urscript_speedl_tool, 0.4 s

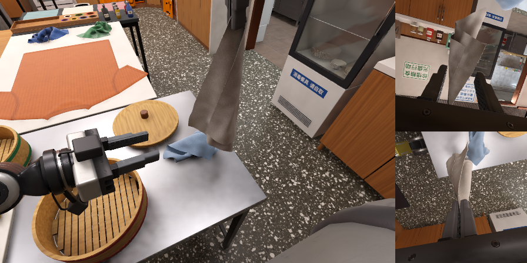R 59 100 321, 13 99 6, -42 0 91, 2. L -97 289 221, 83 23 51, -52 0 85, 45. Base. Head -24 48. Camera 1322, 0 74 67, 100 0 0

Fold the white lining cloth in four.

speedl(in_tool([-0.007, 0.002, -0.002, -0.09, 0.00, -0.68]), a=5) # right
rq_move(254) # right
speedl(in_tool([0.002, -0.021, 0.035, -0.11, 0.07, -0.05]), a=5) # left
rq_move(152) # left
set_base([0.000, 0.000, 0.000])
set_head([0.00, 0.00])
